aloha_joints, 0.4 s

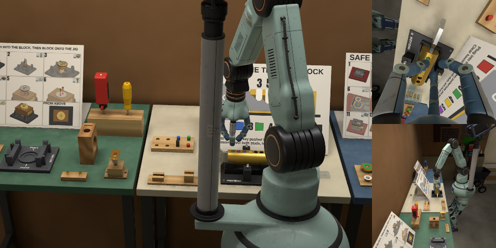R joints -22 19 129 -3 27 30, 344 141 115, 0 0 -100, 100 -10 0, 22, tips 0 -19 146, 17 9 146, -16 9 146. Torso joints 319. Base. Camera -1268 193 1163, 85 5 -53, 7 -100 1
[-0.385, 0.340, 2.250, -0.058, 0.478, 0.532, 0.15, 0.000, -0.019, 0.146, 0.017, 0.009, 0.146, -0.016, 0.009, 0.146, 0.319, 0.000, 0.000, 0.000]

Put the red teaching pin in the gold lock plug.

[-0.523, 0.459, 2.033, -0.073, 0.584, 0.873, 0.15, 0.000, -0.018, 0.146, 0.017, 0.009, 0.146, -0.016, 0.009, 0.146, 0.318, 0.000, 0.000, 0.000]
